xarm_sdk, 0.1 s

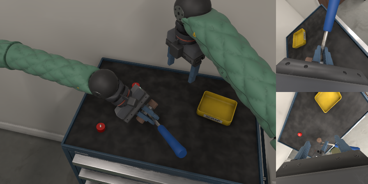R 734 -308 261, 0 0 -100, -53 -85 0, 82. L 638 -260 102, 11 -75 -65, -72 39 -57, 10. Camera 177 -386 817, 59 23 -77, 36 -93 0
right.set_servo_cartesian([734.2, -308.2, 261.3, 179.9, 0.0, -32.1])
right.set_gripper_position(631)
left.set_servo_cartesian([637.9, -260.0, 102.4, -138.8, -29.6, -141.9])
left.set_gripper_position(78)

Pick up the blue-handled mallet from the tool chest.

right.set_servo_cartesian([725.7, -298.3, 258.5, 179.9, 0.1, -39.1])
right.set_gripper_position(592)
left.set_servo_cartesian([638.5, -258.3, 105.9, -130.3, -28.3, -149.6])
left.set_gripper_position(0)
